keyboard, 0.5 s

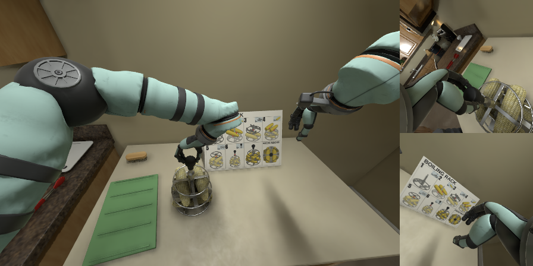R 269 216 298, 0 100 0, 26 0 97, 36, tips 13 15 105, 20 63 105, 5 64 105. L -33 345 311, 1 100 -2, 100 -1 -7, 31, tips 13 -17 105, 20 -60 105, 5 -60 105. Base. Camera 1443, 0 60 80, 100 0 0

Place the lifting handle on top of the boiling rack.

L> a1 f1 w2 e63 x15
